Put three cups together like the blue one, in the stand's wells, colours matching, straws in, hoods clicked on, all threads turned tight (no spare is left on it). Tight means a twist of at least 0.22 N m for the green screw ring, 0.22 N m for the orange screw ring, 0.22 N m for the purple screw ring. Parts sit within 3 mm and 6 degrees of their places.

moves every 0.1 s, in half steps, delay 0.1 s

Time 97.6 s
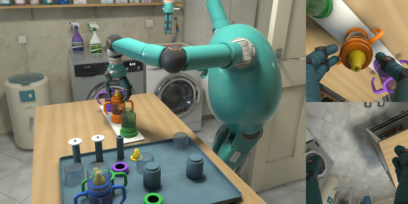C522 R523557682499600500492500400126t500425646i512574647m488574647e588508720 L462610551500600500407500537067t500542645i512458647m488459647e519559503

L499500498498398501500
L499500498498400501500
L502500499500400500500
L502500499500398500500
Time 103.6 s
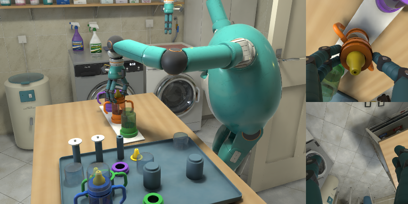C522 R524557682499600500492500400126t500425646i512574647m488574647e588508720 L462612551499600500561500579052t500534645i512466646m488465646e519560502

L502522499499540498500
L502520499499532498500
L502522499499530498500
L501522498499530498500
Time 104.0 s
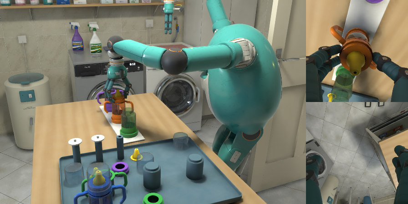C522 R524557682499600500492500400126t500425646i512574647m488574647e588508720 L462612551499600500581501558052t500534645i512466646m488465646e519560502

L501522498499530498500
L498502501500490500500
hold
hold
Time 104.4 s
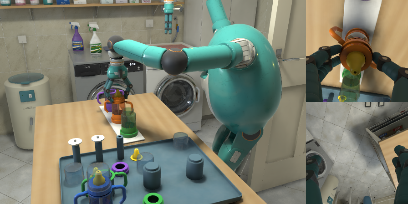C522 R524557682499600500492500400126t500425646i512574647m488574647e588508720 L462611551499600500586501550052t500534645i512466646m488465647e519560502

hold
hold
L500502500t500483496i500513497m500514497
L500500500t500498500i500501500m500501500
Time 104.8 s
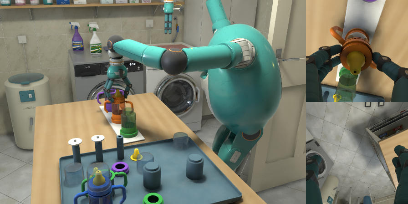C522 R524557682499600500492500400126t500425646i512574647m488574647e588508720 L462611551499600500585501553052t500534645i512466646m488465647e519560502

L500498500t500501500i500499500m500499500
Lt500502500i500498500m500498500
L500494500t500503500i500497500m500497500
L500488500t500505500i500495500m500495500
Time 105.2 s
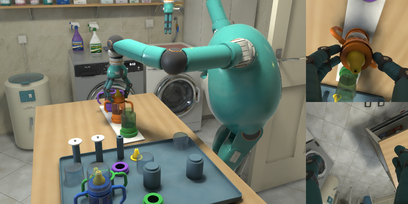C522 R523557682499600500492500400126t500425646i512574647m488574647e588508720 L462611551499600500585501553057t500537645i512464647m488463647e519560502

L505472497t500505500
L513462488
L535468468500498500500m500499500
L556482448499496498500
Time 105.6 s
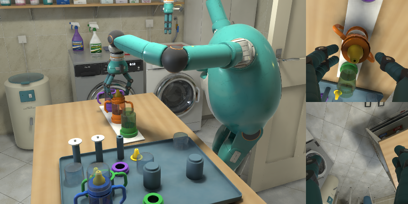C522 R523557682499600500492500400126t500425646i512574647m488574647e588508720 L464605550499600500585501553066t500542645i512459647m488459647e520557501

L571496433499494498500
L580504429499494498500
L582508426499494498500
L582510426499494498500
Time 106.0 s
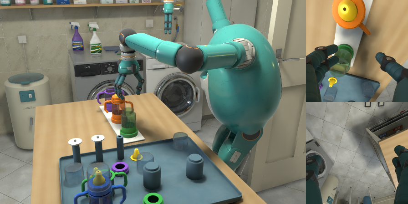C522 R523557682499600500492500400126t500425646i512574647m488574647e588508720 L478603537499600500583501556067t500542645i512459647m488459647e533554486

L580514429502494499500
L578522429501494498500
L578528429499494498500
L578534429499494498500
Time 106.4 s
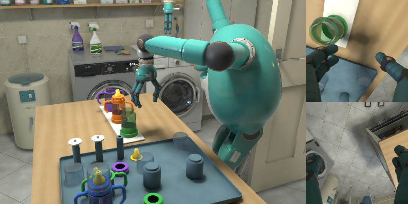C522 R523557682499600500492500400126t500425646i512574647m488574647e588508720 L496606521499600500580501560067t500542645i512459647m488459647e555548473

L577536432499494498500
L575534432499494498500
L575534432500494500500
L568532438502494499500
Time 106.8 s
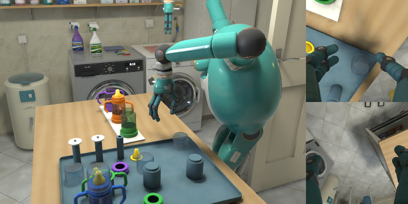C522 R523557682499600500492500400126t500425646i512574647m488574647e588508720 L513614505500600500577500564067t500542645i512459647m488459647e577537470

L555524450501494498500e555468512
L538516465e535484507
L518510483
hold
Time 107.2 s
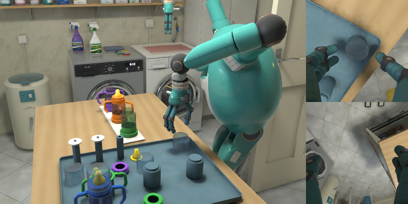C522 R523557682499600500492500400126t500425646i512574647m488574647e588508720 L525619495500600500574500567067t500542645i512459647m488459647e589529473

hold
L500500500
L500502500
L502516499
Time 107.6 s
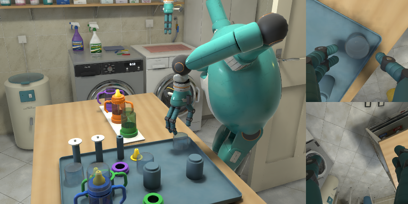C522 R523557682499600500492500400126t500425646i512574647m488574647e588508720 L526620494500600500574500567067t500542645i512459647m488459647e590528473

L502530501
L501536502
L500538500
L500530500
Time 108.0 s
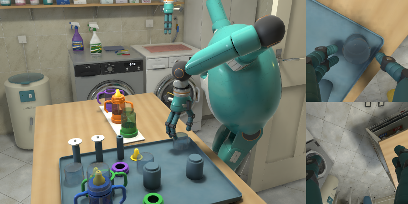C522 R523557682499600500492500400126t500425646i512574647m488574647e588508720 L526626494500600500574499567067t500542645i512459647m488459647e588530472

L500520500
L500510500
L500504500
hold
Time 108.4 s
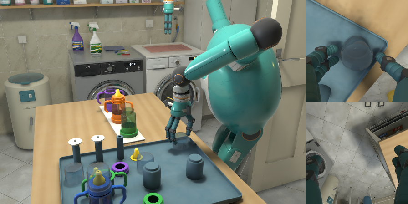C522 R523557682499600500492500400126t500425646i512574647m488574647e588508720 L526630494500600500574500567067t500542645i512459647m488459647e585531472

hold
Lt500496501i500504500m500504500
L502500499t500493501i500506500m500506500
Lt500496500i500503500m500503500
Lt500498500i500503500m500503500
Lt500495500i500505500m500505500
hold
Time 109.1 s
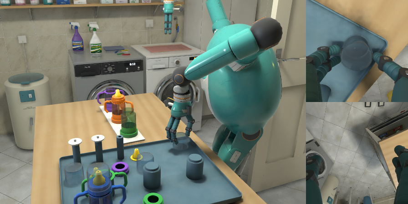C522 R523557682499600500492500400126t500425646i512574647m488574647e588508720 L526630494500600500574500567055t500536646i512465647m488464647e585531472

Lt500500499i500501500m500505500
L500498500t500497499i500502499m500502499
L500480500t500493499i500504499m500504499
L499456502t500489498i500506499m500505499
L496434507m500506499
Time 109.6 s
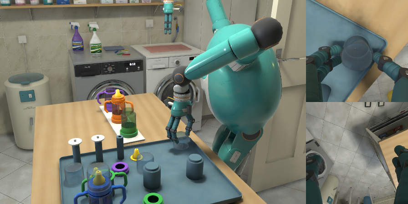C522 R523557682499600500492500400126t500425646i512574647m488574647e588508720 L526628494500600500574499567054t500536645i512465646m488465646e586530472

L494424516i500507499m500507499
L481432538i500508499
L467446563t500492499
L458456575500500500500
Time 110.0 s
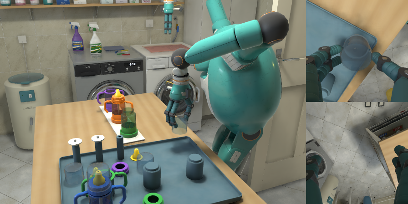C522 R524557682499600500492500400126t500425646i512574647m488574647e588508720 L524613498500600500574500567052t500534645i512466646m488466646e590528473

L455458578
L451458579
L448458578
L443458575e393552512
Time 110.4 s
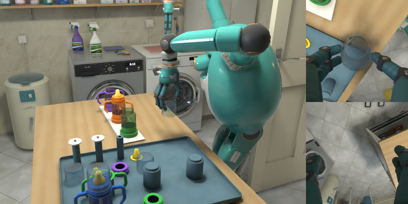C522 R523557682499600500492500400126t500425646i512574647m488574647e588508720 L515603515500600500575500567052t500535645i512466646m488466646e574537471

L438458570e395540524
L435458565
L431458560
L426458555
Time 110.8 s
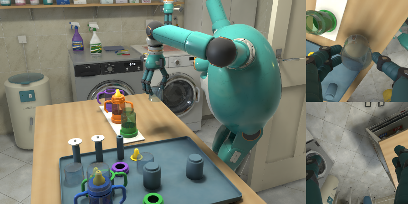C522 R523557682499600500492500400126t500425646i512574647m488574647e588508720 L501594531500600500575500567051t500535645i512466646m488466646e551547475

L422458550e418500559
L419458546e432480562
L418460541e443464565
L413464538e450458567
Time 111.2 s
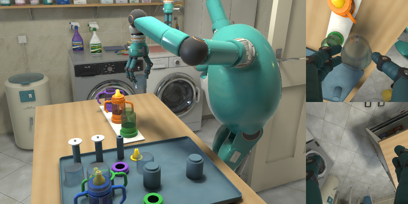C522 R523557682499600500492500400126t500425646i512574647m488574647e588508720 L485584542501600500575499567051t500535645i512466646m488466646e532547488

L414474533e452470569
L425498528
L443520519
L467550509
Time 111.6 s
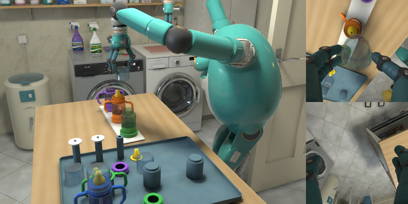C522 R523557682499600500492500400126t500425646i512574647m488574647e588508720 L465580550501600500575499567051t500535645i512466646m488466646e520542505

L486568504
L496564501
L500548500
L502524499
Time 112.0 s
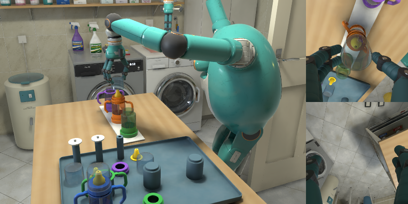C522 R523557682499600500492500400126t500425646i512574647m488574647e588508720 L462592551501600500575500567051t500535645i512466646m488466646e519547505

hold
L500500500
hold
hold
L501506498500506500500
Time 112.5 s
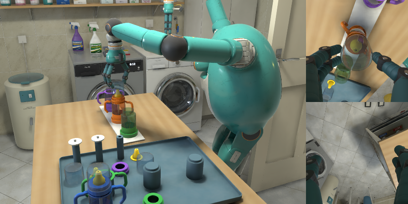C522 R523557682499600500492500400126t500425646i512574647m488574647e588508720 L462595551500600500575500567052t500535645i512466646m488466646e519548504

L503512497500514500500
L501516498500522500500
L499518498500530500500
L500514500500532500500
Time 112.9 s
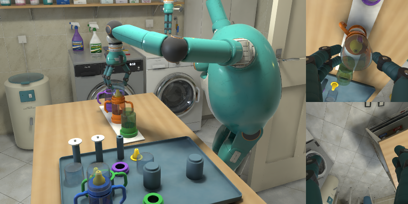C522 R523557682499600500492500400126t500425646i512574647m488574647e588508720 L462597551500600500581500559052t500535645i512466646m488466646e520549503

L500506500500532500500
L500504500500534500500
L500504500500532500500
L500504500500532500500
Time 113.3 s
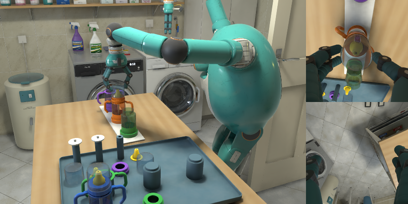C522 R523557682499600500492500400126t500425646i512574647m488574647e588508720 L462599551500600500593500537052t500535645i512466646m488466646e520551503

L500504500500532500500
L500504500500534500500
L500502500500534500500
L500502500500532500500
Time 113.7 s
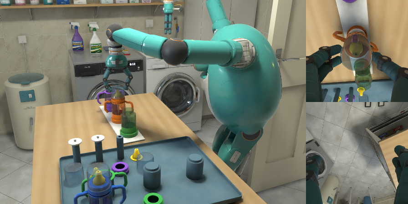C522 R523557682499600500492500400126t500425646i512574647m488574647e588508720 L462600551500600500599500513052t500535645i512466646m488466646e519552503

L500502500499530498500
L500502500501518498500
L500500500502506499500
hold
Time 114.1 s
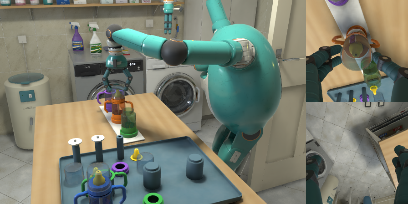C522 R523557682499600500492500400126t500425646i512574647m488574647e588508720 L462600551500600500600500492053t500535645i512466646m488466646e519552503

hold
L500502500t500488498i500508499m500509499
L500506500t500481495i500514497m500514497
L500512500t500477494i500517497m500517497
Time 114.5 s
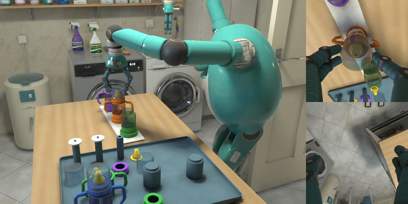C522 R523557682499600500492500400126t500425646i512574647m488574647e588508720 L462601551500600500600500492052t500535645i512466646m488466646e519552502

L500514500i500518496m500518496
L500518500t500477494
L500522500
L499526498
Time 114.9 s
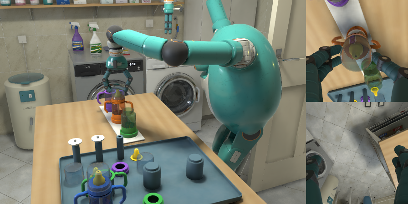C522 R524557682499600500492500400126t500425646i512574647m488574647e588508720 L462602551499600501600501492051t500534645i512466646m488466646e520553502

L499526498
L499528498
hold
L499528498
L499530498
hold
hold
L499528498
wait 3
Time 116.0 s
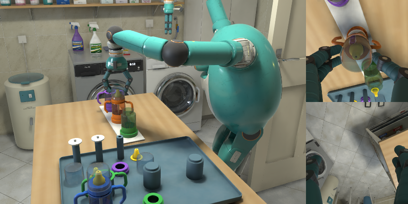C522 R524557682499600500492500400126t500425646i512574647m488574647e588508720 L462602551499600501600501492051t500534645i512467646m488466646e520553502

hold
hold
L499530498
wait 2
L500514500t500488498i500509499m500509499
L500502500t500501500i500501500m500501500
L500500500t500502500i500499500m500499500
L500500500t500502500i500497500m500497500
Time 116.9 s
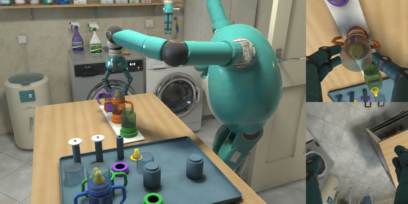C522 R523558682499600500492500400126t500425646i512574647m488574647e588508720 L462602551500600500600500492053t500536645i512466646m488466646e519553502

L502496499t500502500i500496500m500496500
L500490500t500503500i500495500m500495500
L500478500t500503500
L501470502i500498501m500498501
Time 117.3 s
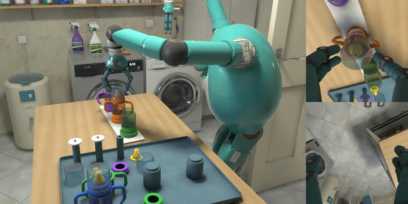C522 R524557682499600500492500400126t500425646i512574647m488574647e588508720 L462600551500600500600500492060t500539645i512462646m488462646e519552503

L500468500
L500472500
L498484501
hold
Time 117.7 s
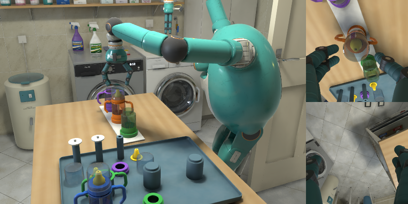C522 R523557682499600500492500400126t500425646i512574647m488574647e588508720 L462593551500600500600500492064t500541645i512460647m488460647e519549504

L500504500
hold
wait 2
L500504500
hold
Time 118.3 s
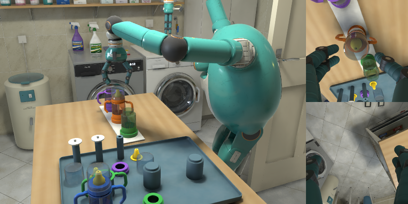C522 R523557682499600500492500400126t500425646i512574647m488574647e588508720 L462593551500600500600500492064t500541645i512460647m488460647e519549504

L499504498
hold
L500502500
hold
B500501500
B498504498
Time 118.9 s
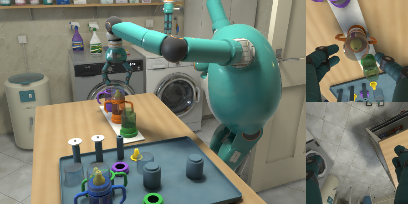C522 R523557682499600500492500400126t500425646i512574647m488574647e588508720 L462593551500600500600500492064t500541645i512460647m488460647e519549503

B496507496
B494511494
B492516492
B490520490
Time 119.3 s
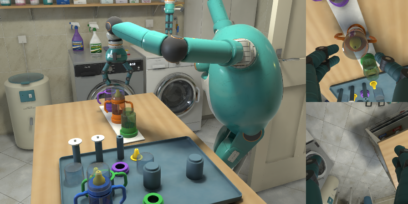C522 R525557680499600500491500400126t500425646i512574647m488574647e590508717 L463593549500600500600500491064t500541645i512460647m488460647e519549502

B488523488
B487526487
B486529485
B485531484
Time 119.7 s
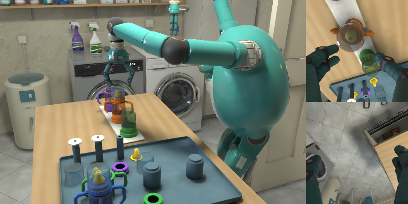C522 R532557673499600500488500401126t500425646i512574647m488574647e598508707 L465593544500600500599500487064t500541645i512460647m488460647e520549494

B483533483
B482536482
B482537481
B481538480
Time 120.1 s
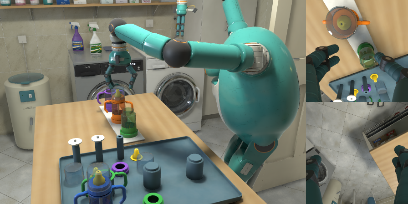C522 R542557661499600500483500402126t500425646i512574647m488574647e609508692 L468593536500600500598500482064t500541645i512460647m488460647e520549484

B481538480
B481538481
B481538481
B482537481
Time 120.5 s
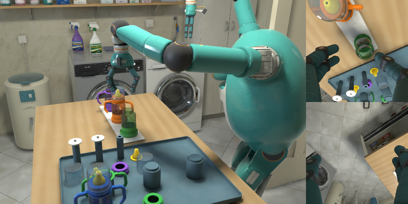C522 R552557647499600500477500403126t500425646i512574647m488574647e622508674 L471593527500600500597500476064t500541645i512460647m488460647e520549471

B483536481
B483534482
B484532484
B485530485
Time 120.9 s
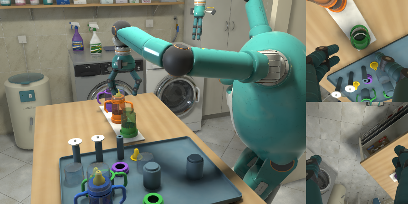C522 R561557633499600500471500404126t500425646i512574647m488574647e632508656 L473593518500600500596500471064t500541645i512460647m488460647e519549460

B486527486
B488524487
B490521489
B491517491
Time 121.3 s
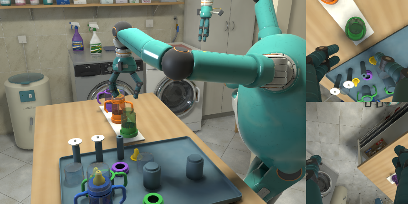C522 R567557622499600500467500406126t500425646i512574647m488574647e639508642 L475593511500600500594500467064t500541645i512460647m488460647e518549451

B493514493
B495510495
B497505497
hold
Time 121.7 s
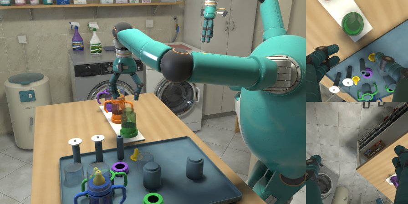C522 R571557616499600501465500406126t500425646i512574647m488574647e643508634 L475593507500600500593500465064t500541645i512460647m488460647e517549446

hold
hold
hold
hold
